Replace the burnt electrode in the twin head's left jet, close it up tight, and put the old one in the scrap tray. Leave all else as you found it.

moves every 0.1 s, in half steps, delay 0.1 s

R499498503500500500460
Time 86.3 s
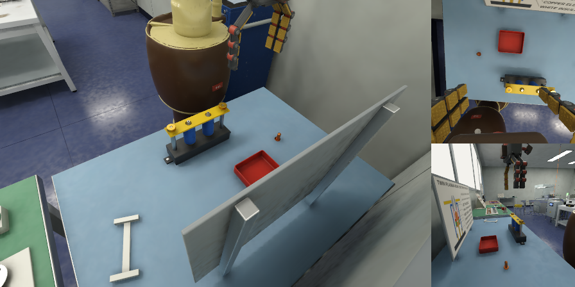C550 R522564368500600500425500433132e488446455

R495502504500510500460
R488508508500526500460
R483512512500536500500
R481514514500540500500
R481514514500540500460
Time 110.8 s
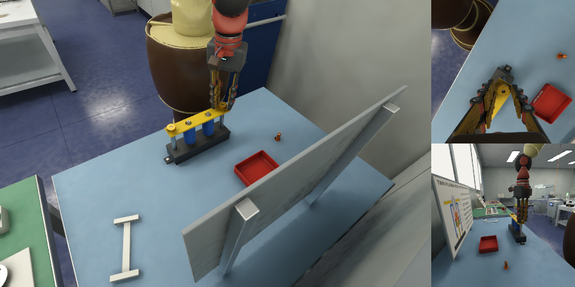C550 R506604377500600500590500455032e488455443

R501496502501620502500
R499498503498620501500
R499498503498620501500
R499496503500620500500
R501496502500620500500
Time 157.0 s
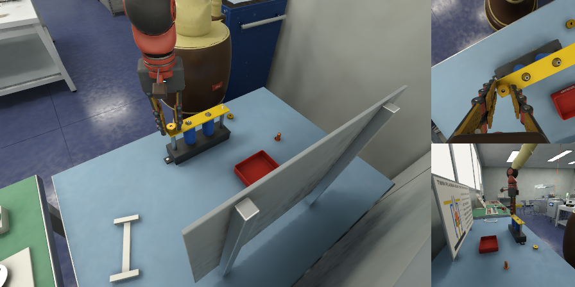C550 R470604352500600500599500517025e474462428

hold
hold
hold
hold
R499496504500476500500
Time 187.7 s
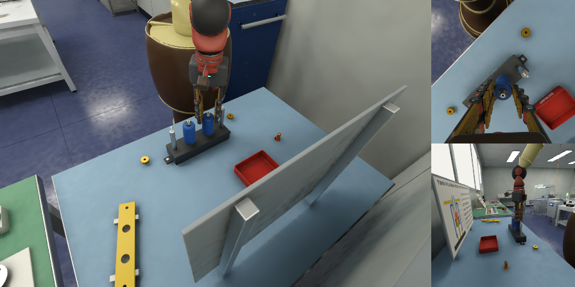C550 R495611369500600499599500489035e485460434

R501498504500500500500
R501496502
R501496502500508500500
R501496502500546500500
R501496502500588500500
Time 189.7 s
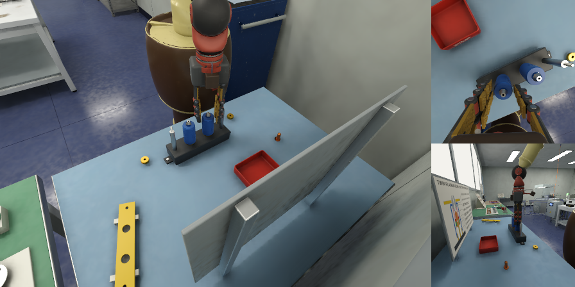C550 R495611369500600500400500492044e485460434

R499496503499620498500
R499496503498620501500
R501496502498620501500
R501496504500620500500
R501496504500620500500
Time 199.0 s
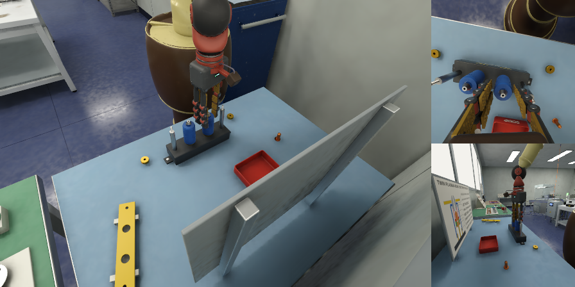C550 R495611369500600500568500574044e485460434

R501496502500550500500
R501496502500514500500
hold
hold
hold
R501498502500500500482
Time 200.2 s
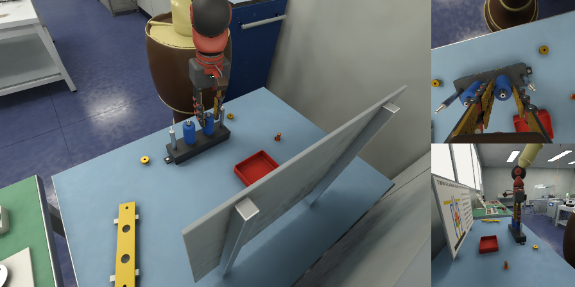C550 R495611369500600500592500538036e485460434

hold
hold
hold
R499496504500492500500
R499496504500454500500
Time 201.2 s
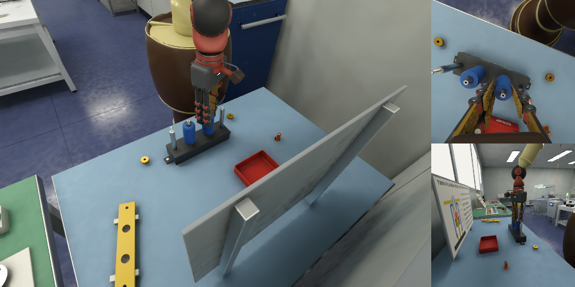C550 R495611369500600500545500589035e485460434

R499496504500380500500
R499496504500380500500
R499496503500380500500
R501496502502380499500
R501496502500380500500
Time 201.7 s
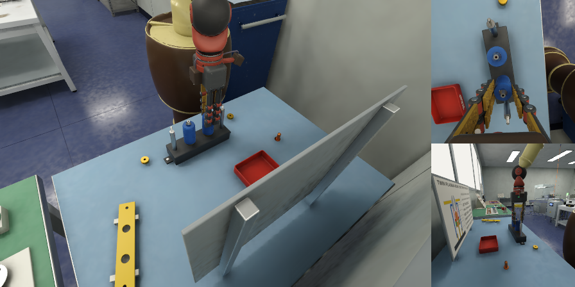C550 R495611369500600499445501584035e485460434

R501496504500380500500
R501496502501380502500
R501496502501380502500
R501496502501380502500
R501496502501380502500
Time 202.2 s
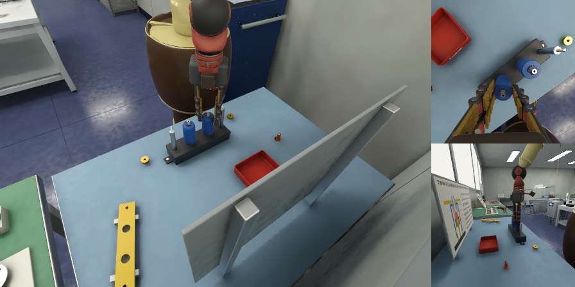C550 R495611369500600500400500505035e485460434

R501496502501380502500
R501496502501380502500
R501496504500380500500
R501496504500380500500
R501496504500380500500
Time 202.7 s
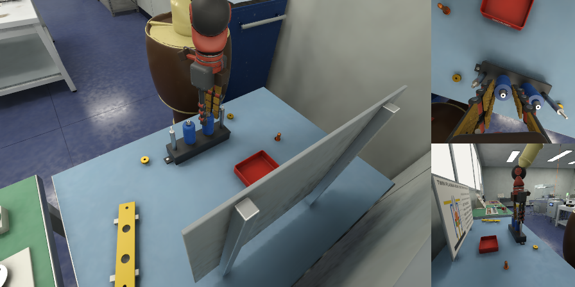C550 R495611369500600500445500417035e485460434

R501496504500380500500
R501496504500380500500
R501496504500380500500
R501496504500380500500
R501496504500380500500
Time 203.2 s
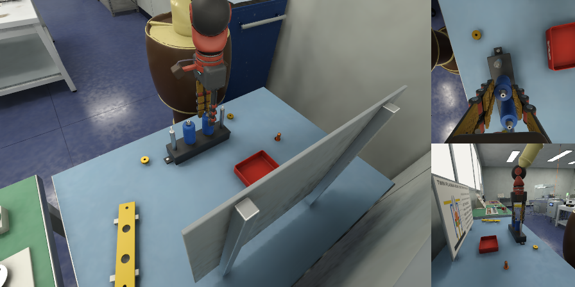C550 R495611369500600500544500410035e485460434

R501496504500380500500
R501496504500386500514
R501496504500426500509
R501496504500468500500
hold
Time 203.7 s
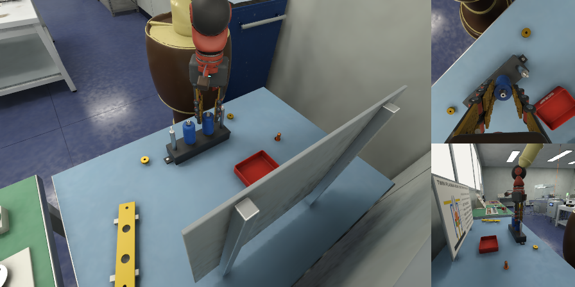C550 R495611369500600500600500493035e485460434

hold
R499496503
R499496503500510500500
R499496503500548500500
R499496503500590500500
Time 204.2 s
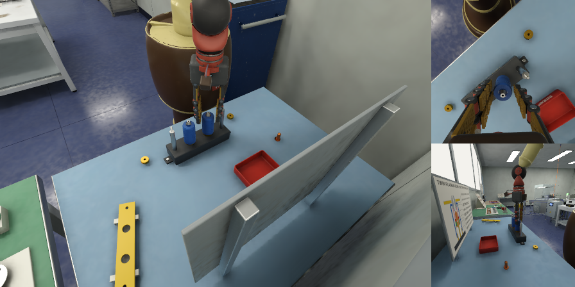C550 R495610369500600500600500493044e485460434

R501496502500614500500
R501498502498620501500
R501498502498620501500
R499498504500620500500
R499496504500620500500
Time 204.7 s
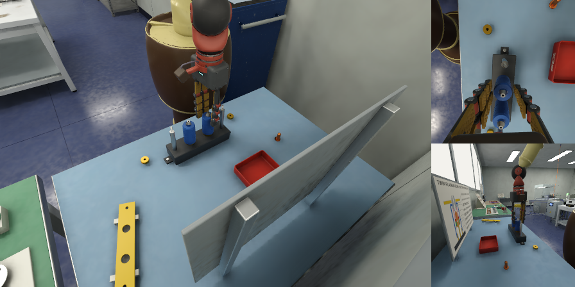C550 R495610369500600500556500417044e485460434

R499496503500620500500
R501496502498620501500
R501496502500620500500
R501498504500620500500
R499498503500620500500
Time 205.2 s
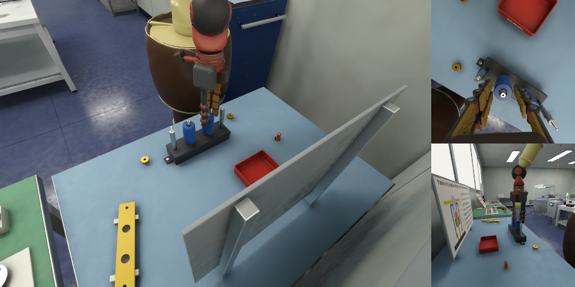C550 R495610369500600500466500406044e485460434

R499498503500620500500
R501496502500620500500
R501496504498620501500
R501496504498620501500
R499496504500620500500
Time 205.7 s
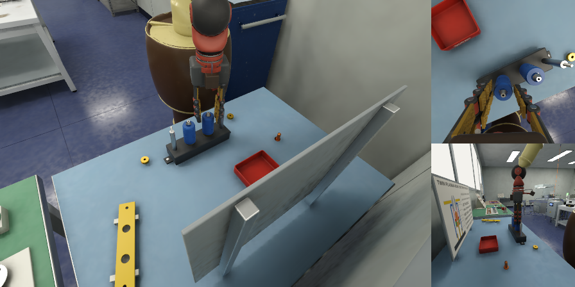C550 R495610369500600500400500492044e485460434

R499496503500620500500
R501498502500618500500
R501498502498618501500
R501496502498620501500
R499496503497620499500
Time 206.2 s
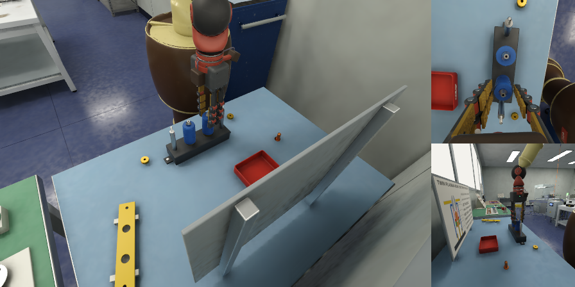C550 R495611369500600500442500582044e485460434

R499496504499620498500
R499498504500620500500
R501496502500620500500
R503496501500620500500
R501496502498620501500
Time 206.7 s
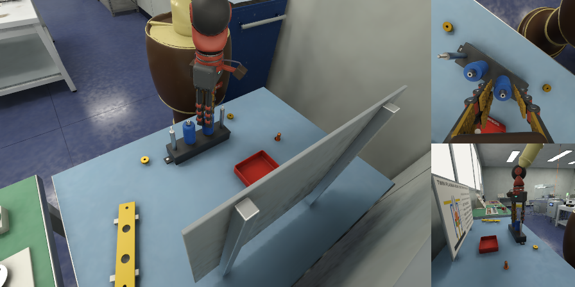C550 R495610369500600500542500591044e485460434

R501496504498612501500
R499498504500574500500
Re503496491
hold
R501496502498500501500
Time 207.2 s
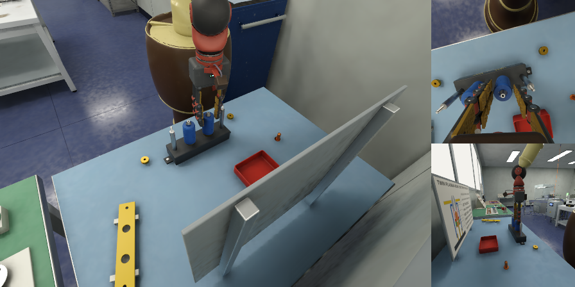C550 R495610369500600500592500538044e485460434

hold
hold
hold
R501496502500500500482
hold
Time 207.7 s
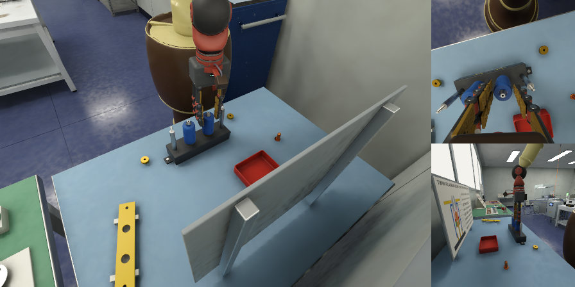C550 R495610369500600500592500538044e485459434

hold
hold
hold
hold
hold
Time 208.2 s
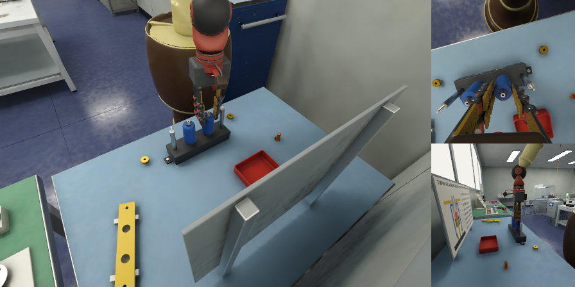C550 R495610369500600500592500538036e485459434

hold
hold
hold
R499498503500474500500
R499498503500430500500
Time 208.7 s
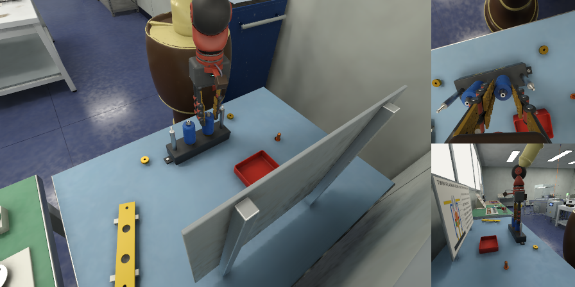C550 R495610369500600500592500539035e485459434

R499498503500396500500
R501498502500382500500
R501498502500380500500
R501498502500380500500
R501498502500380500500
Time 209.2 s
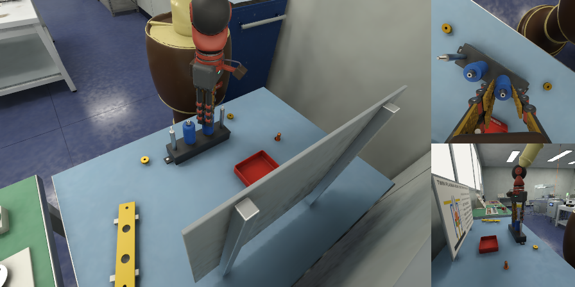C550 R495610369500600499525501597035e485459434

R501498502500380500500
R501498502500380500500
R501498502501380502500
R501498502501380502500
R501498504501378502500
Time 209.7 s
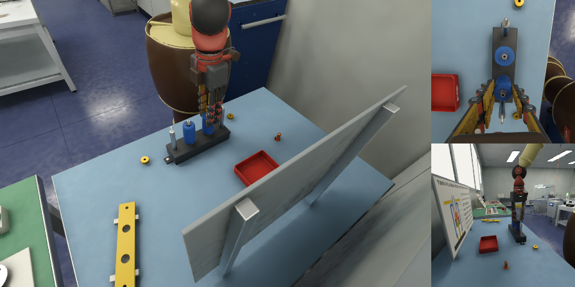C550 R495610369500600499437501578035e485459434

R501498504500378500500
R501498504501380502500
R501498504501380502500
R501498504501380502500
R501498504501380502500
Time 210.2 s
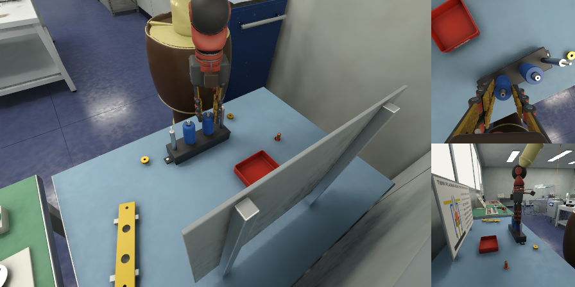C550 R495610369500600499403500474035e485459435

R501498504501380502500
R501496504501380502500
R501496504501380502500
R499494504500380500500
R499494504500380500500
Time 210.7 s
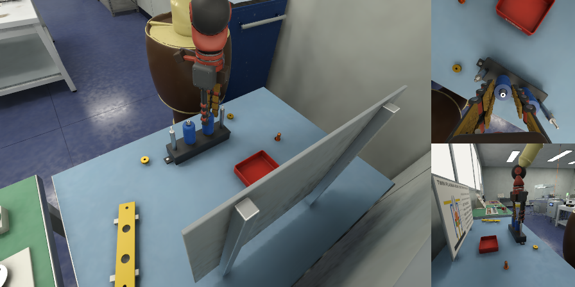C550 R495610369500600500474500404035e485459434

R499494504500380500500
R499492504500380500500
R499492504500380500500
R499490504500380500500
R499490504500404500500
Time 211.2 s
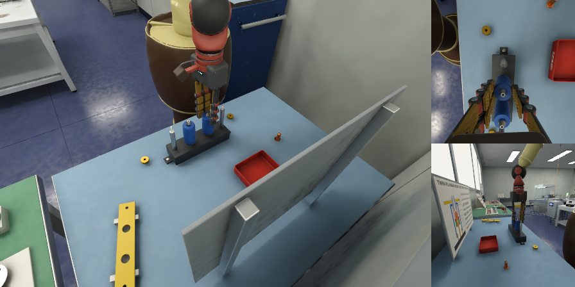C550 R495610369500600500570500429035e485459435

R501492502500448500500
hold
hold
hold
R499482504
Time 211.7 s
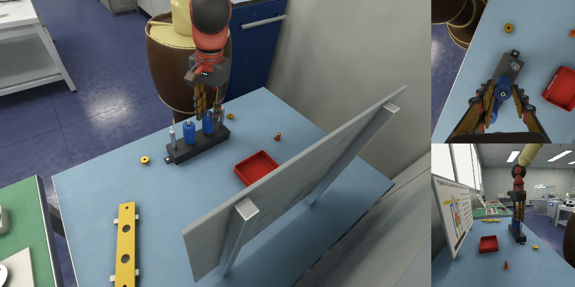C550 R495609369500600500590500455035e485459435

R499468504
R499456503
R499460504
R501472502
hold
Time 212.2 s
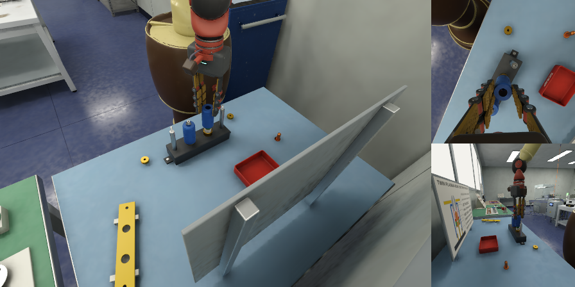C550 R495602370500600500589500455035e484456439

hold
hold
hold
R499478503
R499458503498502501500
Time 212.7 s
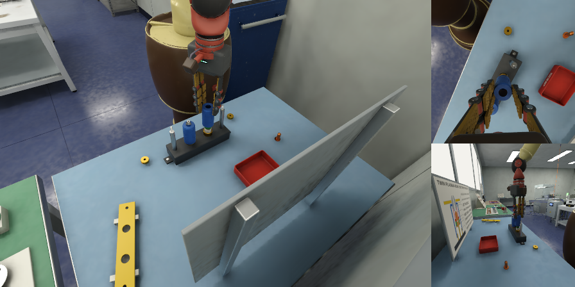C550 R495602369500600500589500455035e484456440

R501430502498514501500
R501416502500528500500
R502414487502536499500
R500432466502538499500
R502470439500538500500
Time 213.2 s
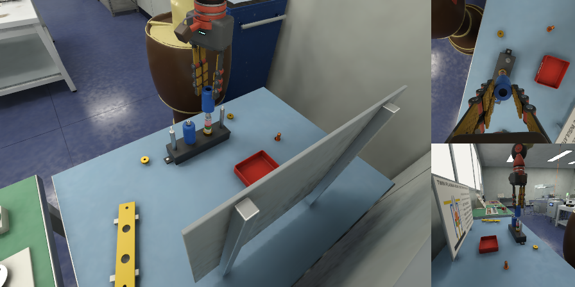C550 R495584368500600499579499439035e482450449

R502506418500536500500
R503532407500536500500
R502542405500538500500
R500544412498538501500
R501544414496538501500
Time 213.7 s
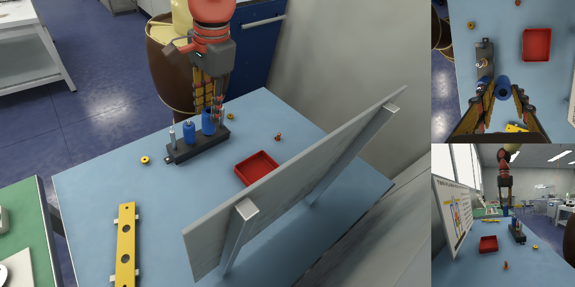C550 R496589346500600502556501417035e484457432

R503546415496536499500
R503552415496536499500
R502562424496536499500
R501574437498538501500
R501584456498538501500
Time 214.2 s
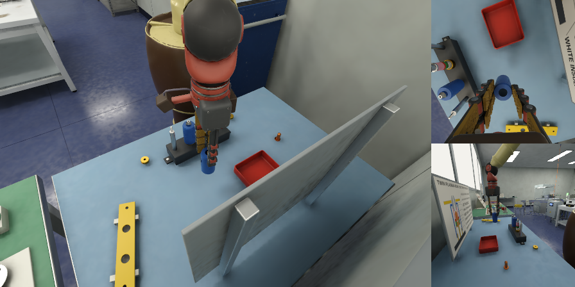C550 R496601327500600501530501405035e486472412

R502584472496536501500
R501570489496522499500
R500550500
R499532504
R499520504
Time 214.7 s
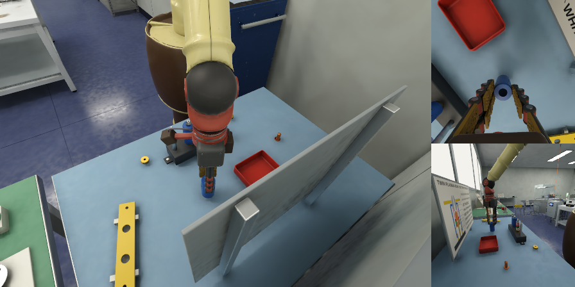C550 R496621319500600500507500400035e487485401

hold
hold
hold
R499500503500500500515
R499500503500500500514
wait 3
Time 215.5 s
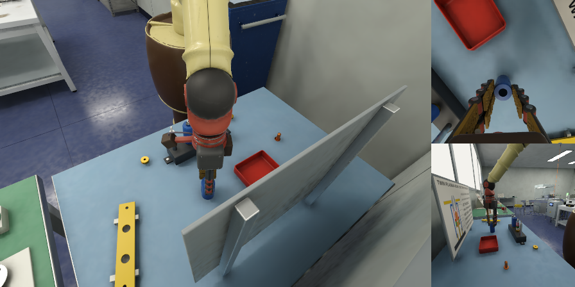C550 R496623319500600500507500400035e487486400

hold
R501494504
R501494504
hold
hold
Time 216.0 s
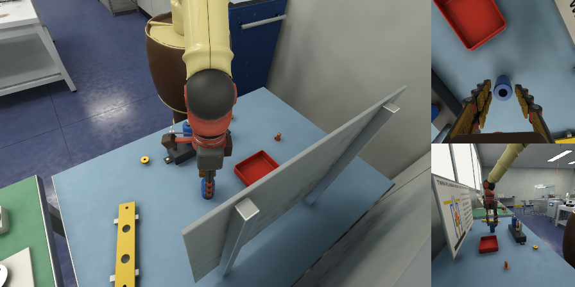C550 R496623319500600500507500400049e487486400

R501480502
R499462504500504500485
R500440506498516501500
R498432515500528500500
R500432527500536500500
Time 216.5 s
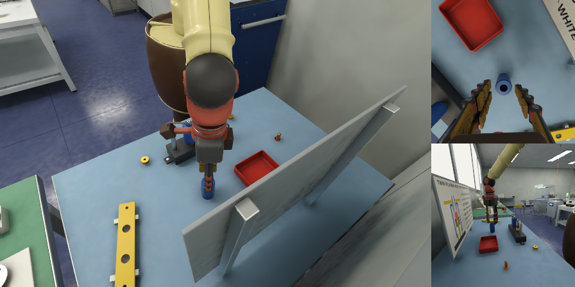C550 R496616320500600499500499400048e487483402

R498440542500536500500
R499452557502536499500
R499458563502536499500
R499468570503538501500
R499474571501538502500
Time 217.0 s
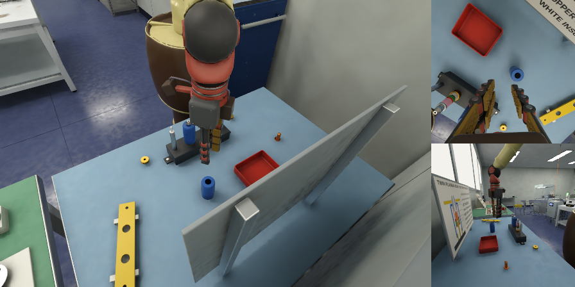C550 R496603332500600499469499405034e485471414

R499478571500538500500
R499478571502536499500
R497478572502536499500
R497480572502536499500
R497480572500536500500
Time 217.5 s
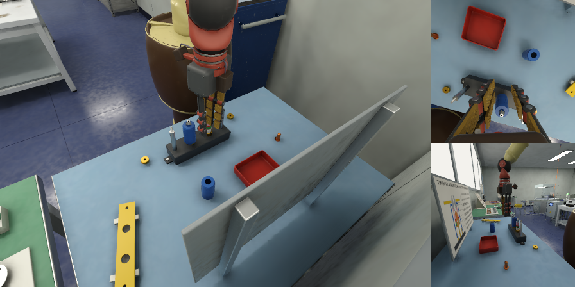C550 R496599349500600499440499420034e485462427

R497482572502538499500
R498488574502538499500
R499498570502534499500
R500510554500522500500
R500518534
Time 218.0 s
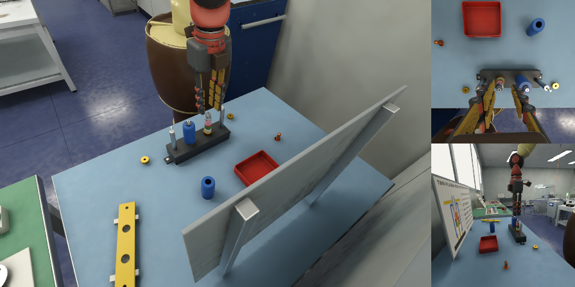C550 R495597366500600499418500442034e483455440

R499516517
hold
hold
hold
hold
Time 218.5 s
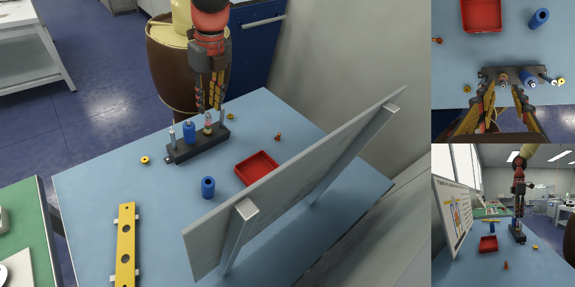C550 R495600369500600499417500444034e484455441

R503510503
R503528503
R503548503
R501556502500500500500
R499558504
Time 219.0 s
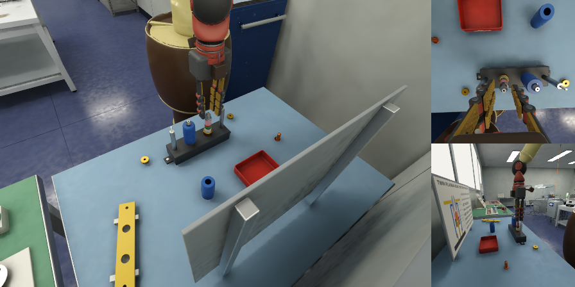C550 R496605369500600499417500444034e484457438

R499550503
R499536504
R499524503
hold
hold
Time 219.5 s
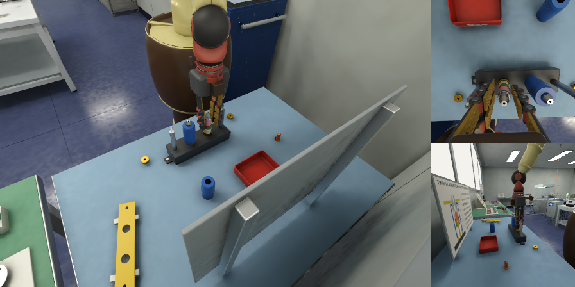C550 R496618369500600500417500444034e486463430

R501496502
R501498504500500500483
hold
hold
hold
hold
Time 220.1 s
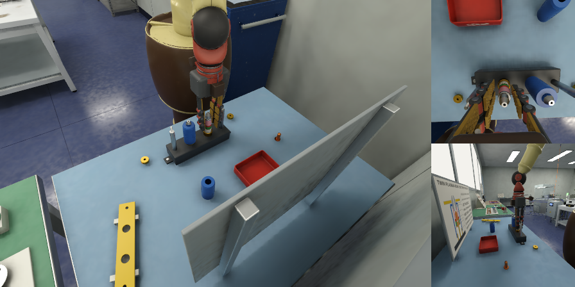C550 R496618369500600500417500444034e486463430

hold
hold
hold
hold
hold
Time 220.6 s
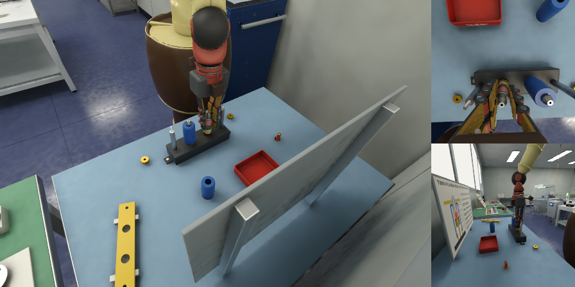C550 R495618369500600500417500444020e486463430

R501488504
R499480503
R499470503
R499466503
R499468503
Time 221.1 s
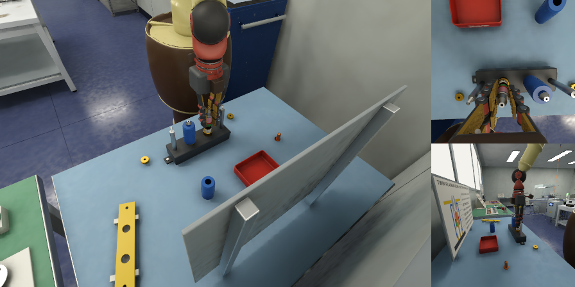C550 R495614369500600500417500444020e485462432

R501474502
R501484502
hold
hold
R499482503
R499464503
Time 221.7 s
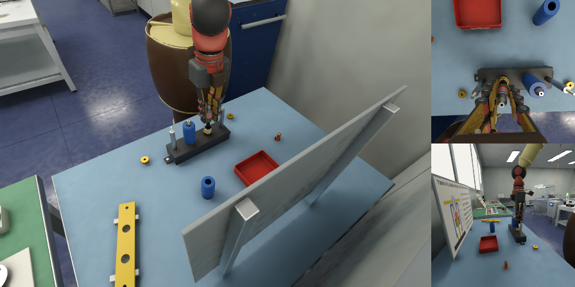C550 R495610369500600500417500444020e485460434

R501438504
R506424506
R522420510
R539434517
R563462527
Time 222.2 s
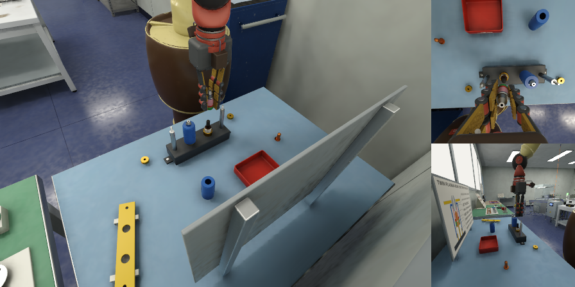C550 R497597370500600499417500444020e484453444

R579490532
R587514536
R585528537
R581542538
R573552534
